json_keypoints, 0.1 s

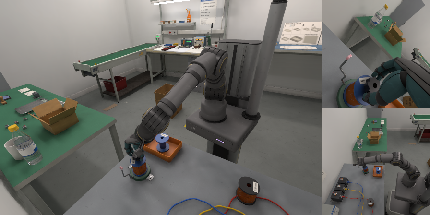R 555 -32 96, 0 0 -100, 15 -99 0, 36, tips 13 14 105, 19 63 105, 5 62 105. Base. Camera 758 351 539, -58 -64 -51, -70 71 -8
{"arm": {"points": [555.4, -32.3, 215.8, 551.0, -4.5, 95.9, 559.4, -59.5, 95.7], "thumb": [12.8, 14.5, 104.7], "index": [19.5, 63.3, 105.3], "middle": [5.0, 62.0, 105.0]}, "base": [0.0, 0.0, 0.000]}

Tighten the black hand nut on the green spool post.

{"arm": {"points": [554.4, -31.9, 215.8, 532.2, -10.0, 95.9, 576.5, -52.9, 95.7], "thumb": [12.4, 11.6, 104.6], "index": [19.5, 65.1, 105.3], "middle": [5.0, 65.5, 104.9]}, "base": [-0.2, 0.0, 0.000]}
